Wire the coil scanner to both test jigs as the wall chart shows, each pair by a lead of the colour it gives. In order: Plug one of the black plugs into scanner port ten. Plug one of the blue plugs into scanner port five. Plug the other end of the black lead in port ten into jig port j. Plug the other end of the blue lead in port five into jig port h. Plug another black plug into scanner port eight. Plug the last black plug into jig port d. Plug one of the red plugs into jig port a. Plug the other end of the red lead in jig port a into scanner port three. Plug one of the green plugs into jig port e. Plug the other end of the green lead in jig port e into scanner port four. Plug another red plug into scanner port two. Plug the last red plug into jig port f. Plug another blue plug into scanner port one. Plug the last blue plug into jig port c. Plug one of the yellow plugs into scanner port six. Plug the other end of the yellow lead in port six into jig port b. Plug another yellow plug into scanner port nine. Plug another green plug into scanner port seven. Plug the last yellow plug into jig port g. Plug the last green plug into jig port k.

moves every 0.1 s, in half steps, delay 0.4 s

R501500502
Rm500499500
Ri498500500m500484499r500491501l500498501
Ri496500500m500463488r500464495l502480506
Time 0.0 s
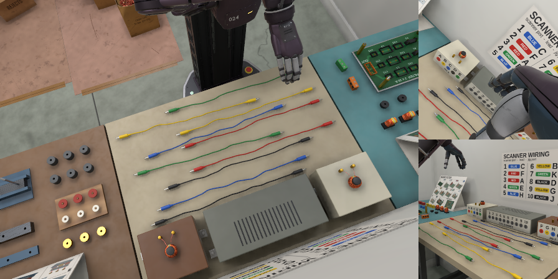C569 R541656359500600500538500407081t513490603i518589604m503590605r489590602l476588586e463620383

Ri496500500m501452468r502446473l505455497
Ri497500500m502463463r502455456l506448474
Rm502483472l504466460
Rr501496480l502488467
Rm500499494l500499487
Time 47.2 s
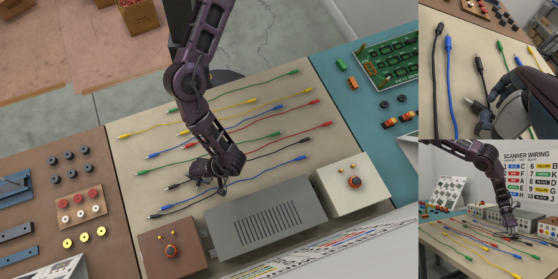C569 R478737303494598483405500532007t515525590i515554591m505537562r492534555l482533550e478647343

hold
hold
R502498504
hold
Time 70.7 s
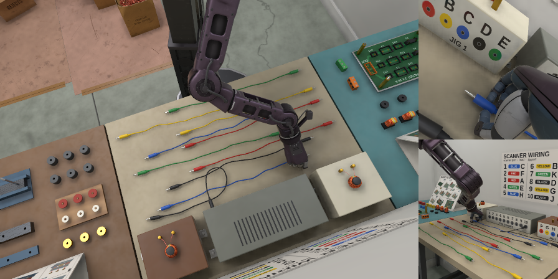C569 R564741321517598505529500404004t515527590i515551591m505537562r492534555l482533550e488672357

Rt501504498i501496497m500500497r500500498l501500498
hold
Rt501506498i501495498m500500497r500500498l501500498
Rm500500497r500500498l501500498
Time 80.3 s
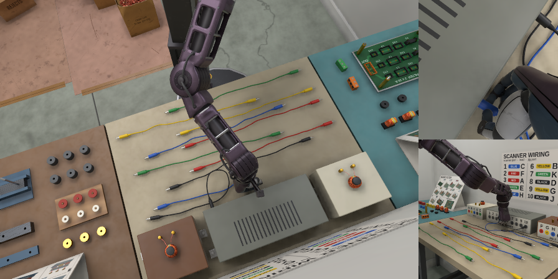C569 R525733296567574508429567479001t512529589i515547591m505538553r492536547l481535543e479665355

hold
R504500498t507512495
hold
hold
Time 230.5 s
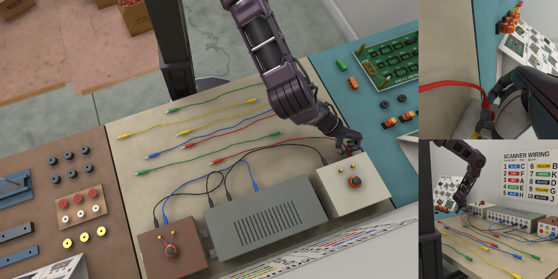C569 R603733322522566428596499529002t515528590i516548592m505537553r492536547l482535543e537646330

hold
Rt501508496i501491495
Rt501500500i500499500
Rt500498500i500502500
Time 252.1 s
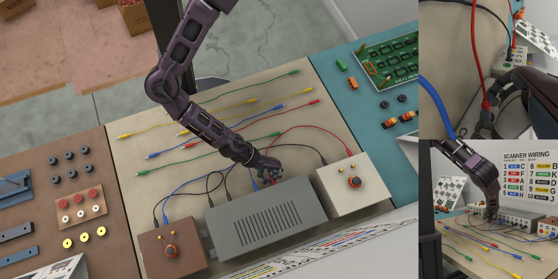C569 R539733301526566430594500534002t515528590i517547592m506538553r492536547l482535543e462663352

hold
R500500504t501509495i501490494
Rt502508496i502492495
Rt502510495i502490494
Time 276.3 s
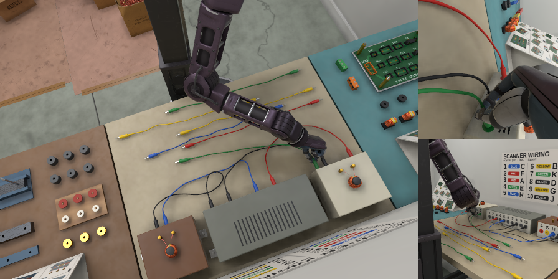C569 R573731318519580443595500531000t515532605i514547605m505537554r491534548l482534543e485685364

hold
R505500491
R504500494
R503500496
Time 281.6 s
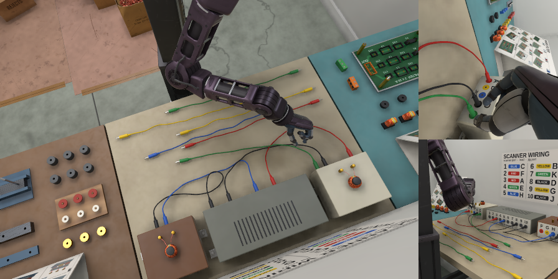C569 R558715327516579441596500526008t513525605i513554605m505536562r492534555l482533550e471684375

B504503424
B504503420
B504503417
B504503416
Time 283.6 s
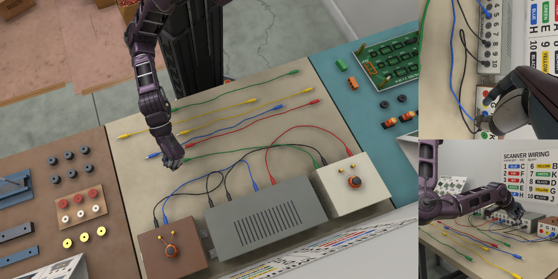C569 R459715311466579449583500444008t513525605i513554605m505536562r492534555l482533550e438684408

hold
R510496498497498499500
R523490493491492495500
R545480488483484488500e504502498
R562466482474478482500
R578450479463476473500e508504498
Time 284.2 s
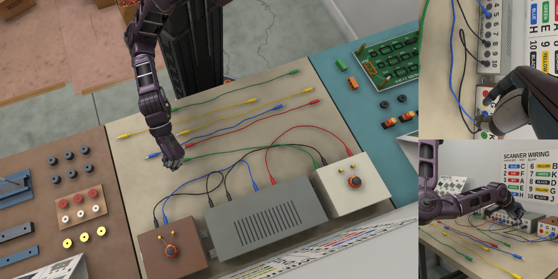C569 R459715311466579449583500444008t513525605i513554605m505536562r492534555l482533550e438684408

R584434476452478469500e509506500
R581418475445484464500e513506498
R568402475441494459500e510506498
R544396475440510457500e510504498
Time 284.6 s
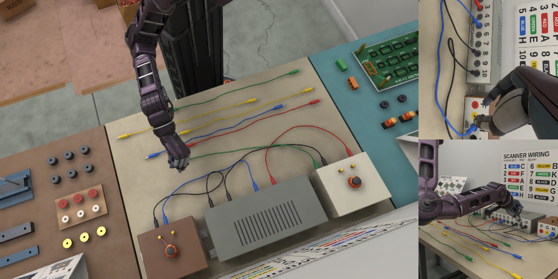C569 R466711308477576439587489452008t513525605i513554605m505536562r492534555l482533550e439684408

R513404476446528457500e510506498
R483424479458544458500e509504496
R458456482475556461500e509506496
R439498487499566465500e509504496
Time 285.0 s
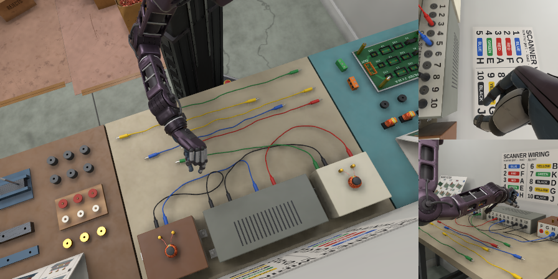C569 R482695303500553415585455472008t513525605i513554605m505536562r492534555l482533550e441686408

R433538498521570475500e514506496
R440578513544566481500e517508499
R457608531561558489500
R478622548573544494500e516506497
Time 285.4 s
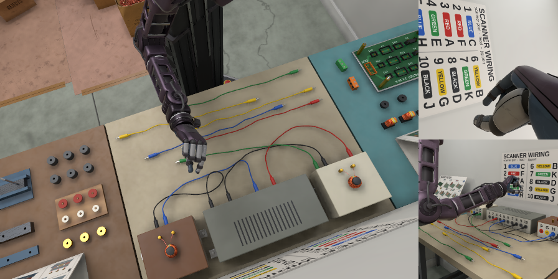C569 R480680298488529405561426470008t513525605i513554605m505536562r492534555l482533550e444687408

R499624563581530497500
R514614571580516500500
R523596573573504501500
R526576569563498501500
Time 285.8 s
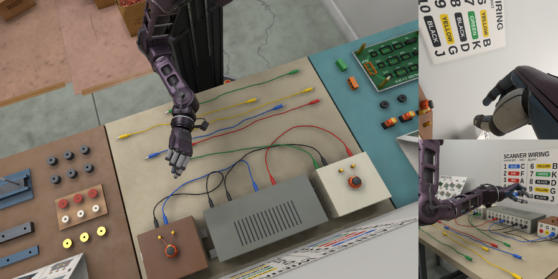C569 R467692300456552427530432433008t513525605i513554605m505536562r492534555l482533550e447688408

R525554557551494500500
R519534540536496501500
R512516521
R506506508507500501500
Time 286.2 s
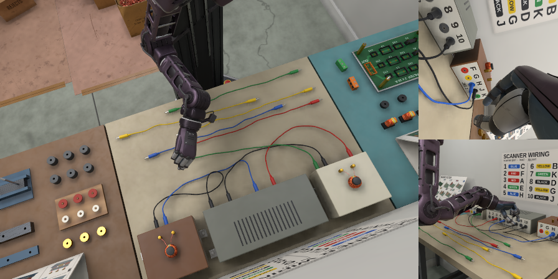C569 R467716314448579468519474405008t513525605i513554605m505536562r492534555l482533550e449689408

hold
hold
hold
R500506500e501488502
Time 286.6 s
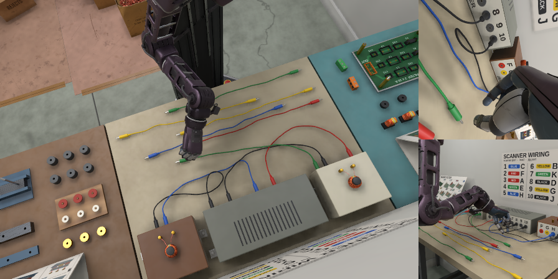C569 R471724323448585487522499402008t513525605i513554605m505536562r492534555l482533550e450689407

R500512500499500503500
R498524501497500508500
R498532501498500510500
R497534499498500510500
R499530498497500508500
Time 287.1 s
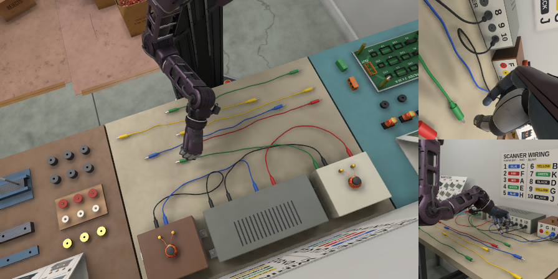C569 R471724323448585488522500402008t513525605i513554605m505536562r492534555l482533550e450689407

R500524500497500508500e500500496
R500518500
R500508500499500503500
hold
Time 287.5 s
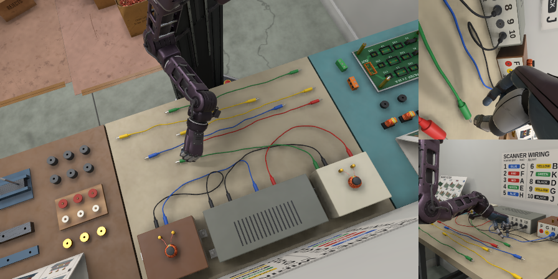C569 R470730323444582487522500402008t513525605i513554605m505536562r492534555l482533550e451688408

hold
R503502501
R503506501e496500495
R505510502
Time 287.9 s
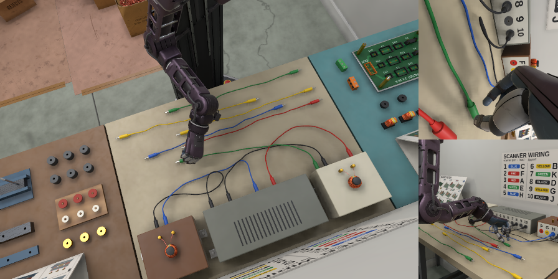C569 R469734323441579486522499402008t513525605i513554605m505536562r492534555l482533550e452688407

R505512502e488498488
R505514502501498502500
R503512501e483496484
R503510501
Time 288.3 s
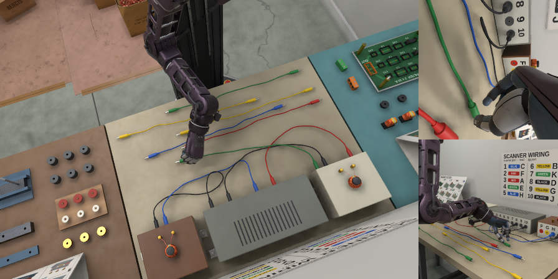C569 R470734323441579486522499402008t513525605i513554605m505536562r492534555l482533550e452688407

hold
R503502501
hold
hold
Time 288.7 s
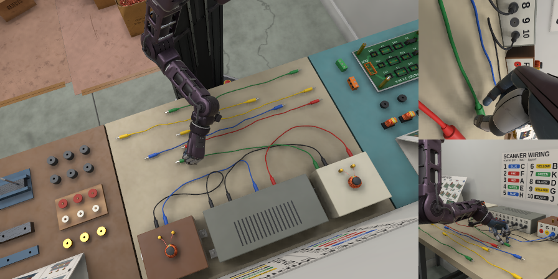C569 R470737323440579486523500403008t513525605i513554605m505536562r492534555l482533550e450688405

hold
R502502499
R503504501
R503506501
hold
R500504500
hold
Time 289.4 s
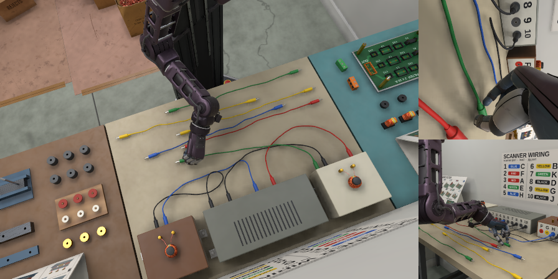C569 R470737323440579486523500403008t513525605i513554605m505536562r492534555l482533550e449688404

R500502500
hold
Ri500500501
Rt501500500
hold
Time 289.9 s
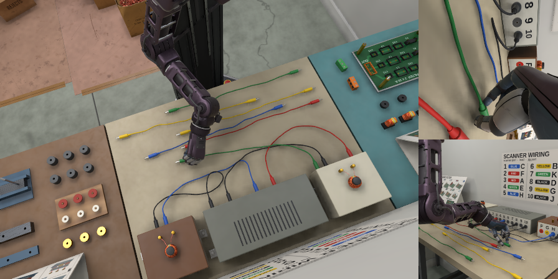C569 R470738323440579486523500403008t512525605i513554605m505536562r492534555l482533550e450688404

Rt500506500i500495500
Ri500494500
Ri501493500
Rt500505500i501492499
R499502503t501504499i501493498
Rt501508497i502489496m500500498r500500498l500500499
Rt501510496i502488495m500500497l500500498
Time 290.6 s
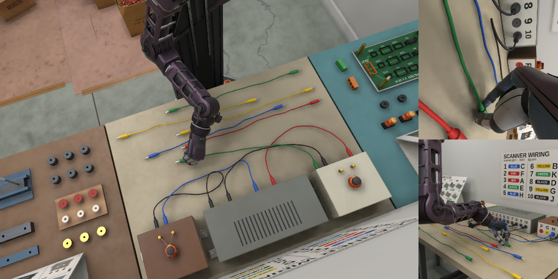C569 R471738323440579485523499403002t512529605i513551606m505536562r492534555l482533550e449688404

Rt501511497i502487496r500500497
Rt501511497m500500497l501500498
Rm500500497r500500498l501500498
Rr500500498
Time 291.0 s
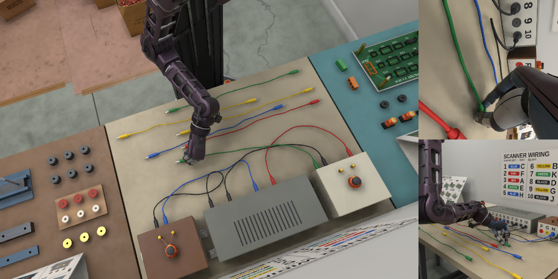C569 R470738323440579486523499403001t512530605i513549606m505536561r492534555l482533549e449688404

Rm500500497r500500498l500500498
R501496502
R501490502m500500497r500500498l500500498
R501482502500498500500t502509497i502489496r500500498
R505474502500490500500t501506498i501492497m500501499r500501499l500501499
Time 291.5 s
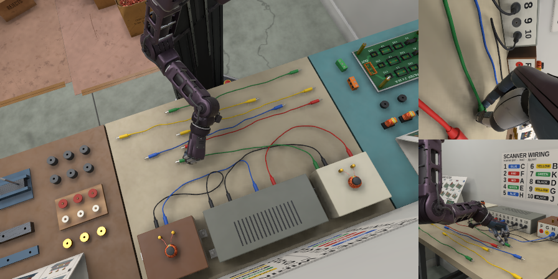C569 R470738323440579486523499403000t512530605i513549606m506536557r492534552l483533546e449688404

R508470503500482500500i501493498m500501501l500501500e465486497
R512468503500474500500i501494498m500500502l500501501e451480490
R515470504500470500500t501508498r500501501
R517472503500468500500
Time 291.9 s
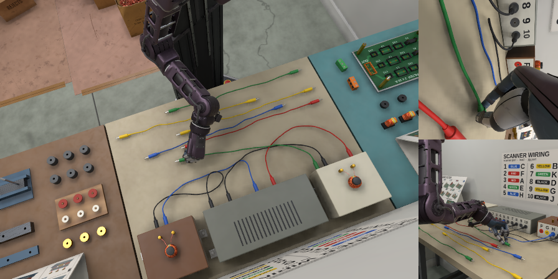C569 R470736323440579486523500403000t512530605i513549606m506537554r492533549l482533544e449688404

R520474504500468500500
R523478502500468500500
R531486501500468500500
R537494498500468500500
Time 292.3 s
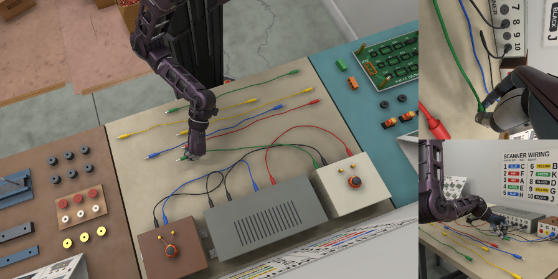C569 R472730323443579477537500407001t513529605i513549606m506537556r492534549l482534545e441685403

R542496496500468500500
R545496497500468500500
R545496497500468500500
R545498497500468500500
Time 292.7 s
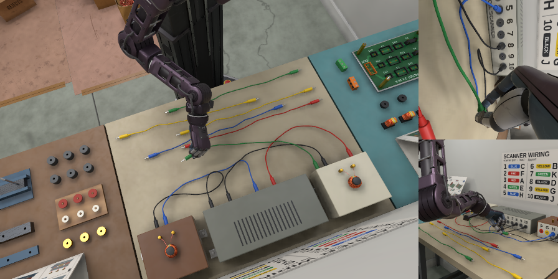C569 R477726324450579465556500417001t513529605i513549606m506537556r492535550l482534545e434681401

R544500495500468500500
R544500495500468500500e484486452
R544500495500466500500
R544498495500468500500
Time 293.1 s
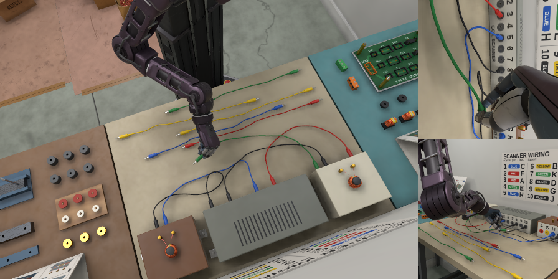C569 R485726323458579455573500431001t513529605i513549606m506537556r492535550l482534545e431679396

R544498495502468499500
R542498496502468499500
R542498496500466500500
R542498496499468498500i501492498m500500501l500499501
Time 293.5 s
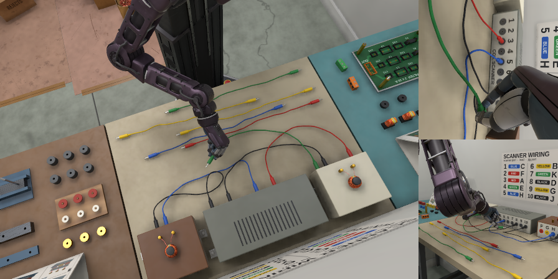C569 R493725322468579447586500449001t513529605i513549606m506537556r492535550l482534545e429677387

R544498495499468498500t500506498i501493498
R544498495502468499500
R544498495502466499500t500507498i501492498
R544498495500468500500t501508498
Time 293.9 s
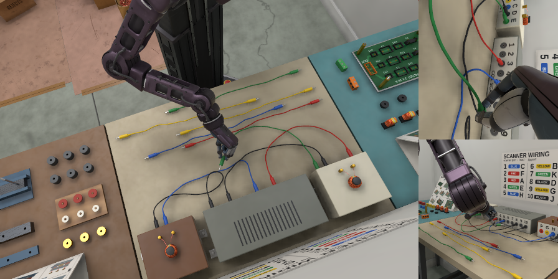C569 R502725321481579442595500468001t513529605i513549606m506537556r492535550l482534545e428674378

R541500494500468500500t501509497i501491497m500500499l500501499
R543500493500468500500t502510497i502490496m500500498r500500499
R542506487502466499500t502511497i502489496r500501498l500501498
R543512480502466499500m500500498
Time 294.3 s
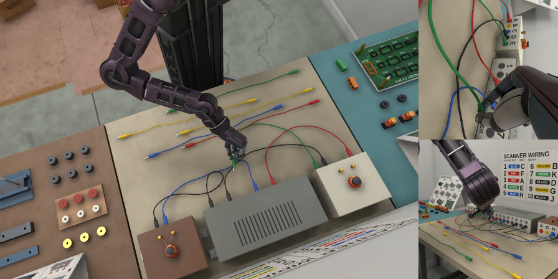C569 R510725320494579439599499489001t512529605i513549606m506537557r492535550l482533546e429671367

R540518472500470500500m500501498l500501498
R536520472500474500500r499500499
R529518473500480500500m500501498
R523512474500486500500
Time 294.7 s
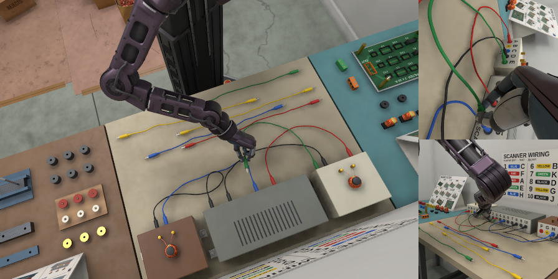C569 R518725318507579439599499511001t513529605i513548606m506537555r492535549l482534545e432667356

R516506477
R509502482t501508498i501492498
R506502488t501506498i501494498m500499502r500500501l501499501
R502500495i501493498m500499503r500500502l501499502
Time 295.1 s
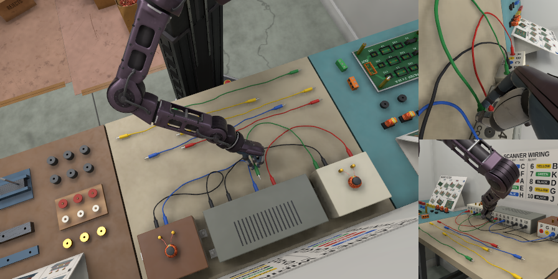C569 R525729313518579441596500529001t513530605i513549606m506538553r491536548l482535543e439663345

Rm500499503r500499502
Rm500500502l500499502
hold
hold
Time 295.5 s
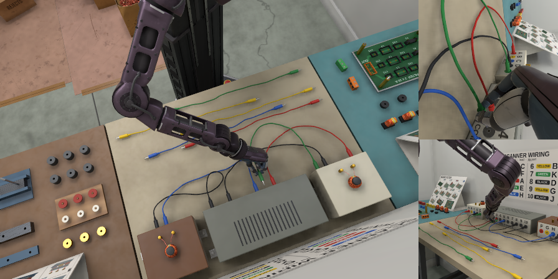C569 R528730309520579441595500531001t513530605i513549606m506538553r491536548l482535543e442661341

hold
R502500504
R500500504
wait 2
R501500502
hold
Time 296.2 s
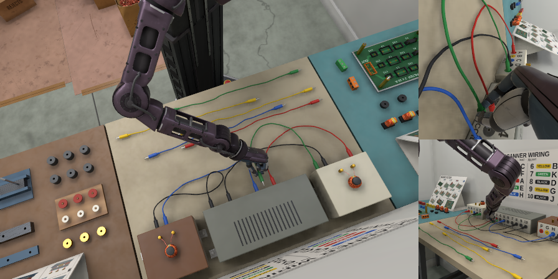C569 R528730309520579441595499531001t513529605i513549606m506537556r491535550l482534546e443661341

hold
R504500498500498500500
R506500495
R507500492
R506500495
R503500496
R501498497
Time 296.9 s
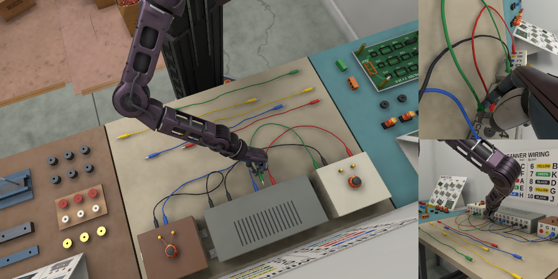C569 R528730309520579442595499532001t513529605i513549606m506537556r491535550l482534546e443661341

R500498496
R503498496
R505500496
R505500496
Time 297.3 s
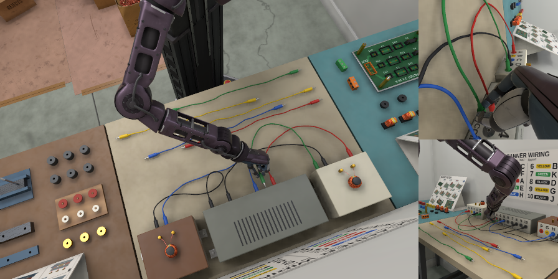C569 R529730307520579442595499532001t513529605i513549606m506537556r491535550l482534546e444660340

R503500496
R503498496
R503498496
R503498496
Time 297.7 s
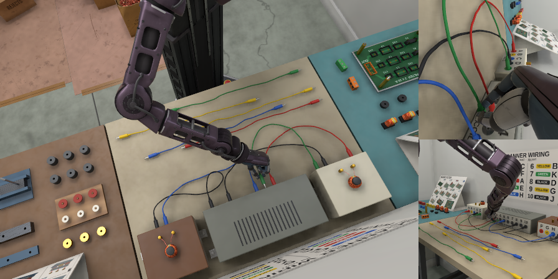C569 R529730306520579442595499532001t513529605i513549606m506537556r491535550l482534546e445660339

R503500496
R502500495
R502500495
R504498494
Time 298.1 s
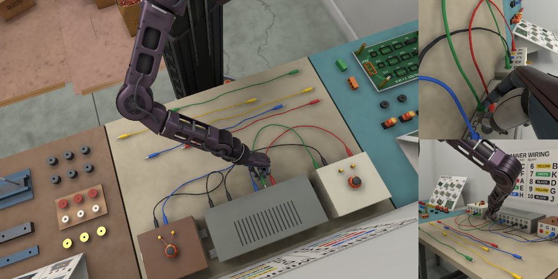C569 R529730305520579442595499532001t513529605i513549606m506537556r491535550l482534546e445660338

R501500502t500508498m500500501r500500501
Ri501492498
Rr500501500
Rm500500499
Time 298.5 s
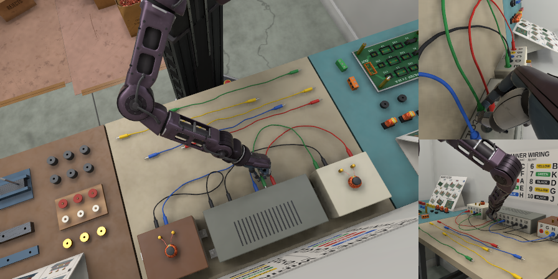C569 R530730304520579442595499532001t513529605i513549606m506537556r491535550l482534546e446659338

R501498502l500501499
hold
Rt501507498i501493498
Rt500503499i500498499l500499500
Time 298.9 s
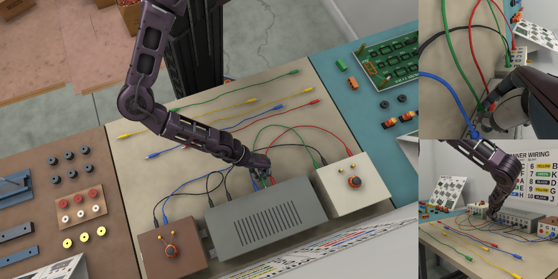C569 R529731304520579442595499532001t513530605i513549606m506537557r491535551l482534546e446659338

Rt500499500i500501500
Rt500497500i500503500l500499501
Rt500495500i500505500
Rt500495500i499505499m500499503r500499502l501500501
Rt500498500i500502499m500499504r500498503l500500502
Rt500501499i500500499m500500504r500499504l500500502
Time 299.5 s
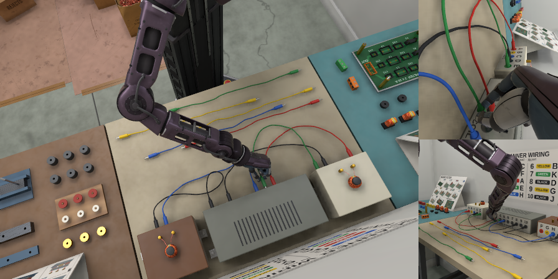C569 R529730304520579442595499532002t513529605i513550606m506537556r491536550l481534545e446659338

Rt500502500i500499500m499500504r500499503l500500502
R500500504m499500502
R499502507i500499500m500500502r500500501l501500501
R498504510501500502500m500500501r500500501l501500501
